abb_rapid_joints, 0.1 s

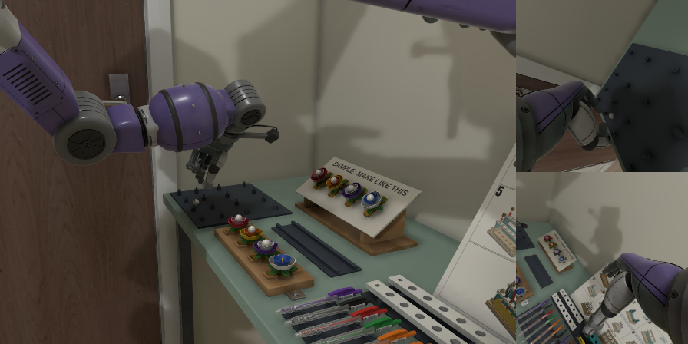R joints 88 44 -38 115 64 -102 35, 493 -163 372, 0 0 -100, 95 30 0, 96, tips 15 -12 123, 21 106 124, 4 106 125, -13 107 122. L joints 51 21 -15 74 -15 -114 65, 466 385 46, -39 5 -92, -19 -98 3, 11, tips 18 -28 106, 18 -65 107, 6 -44 74, -10 -40 66. Torso joints 481. Base. Camera 83 -458 339, 51 82 -27, 85 -53 1
T_ROB_R: MoveAbsJ [88.5,43.5,-37.6,114.9,64.1,-101.6,34.7], vmax, fine, tool0;
T_ROB_R: g_MoveTo 96.0;
T_ROB_R: Set_thumb [15.0,-12.0,123.1];
T_ROB_R: Set_index [21.1,105.7,124.2];
T_ROB_R: Set_middle [4.0,106.2,125.3];
T_ROB_R: Set_ring [-12.5,106.7,121.6];
T_ROB_L: MoveAbsJ [50.6,21.5,-14.8,73.8,-14.8,-114.0,65.5], vmax, fine, tool0;
T_ROB_L: g_MoveTo 11.4;
T_ROB_L: Set_thumb [17.7,-28.2,106.0];
T_ROB_L: Set_index [17.6,-65.5,107.4];
T_ROB_L: Set_middle [6.5,-43.8,73.9];
T_ROB_L: Set_ring [-9.9,-40.2,66.1];
Set_torso [480.8];
Set_base [0.0,0.0,0.0];

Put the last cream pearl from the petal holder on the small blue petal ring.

T_ROB_R: Set_thumb [14.9,-11.9,123.1];
T_ROB_L: MoveAbsJ [53.4,20.8,-14.3,64.7,-16.2,-111.2,68.3], vmax, fine, tool0;
T_ROB_L: g_MoveTo 11.7;
T_ROB_L: Set_thumb [17.6,-28.1,106.0];
T_ROB_L: Set_index [17.6,-65.4,107.4];
T_ROB_L: Set_middle [6.5,-43.9,73.6];
T_ROB_L: Set_ring [-9.9,-40.3,65.5];
Set_base [0.0,0.1,0.0];
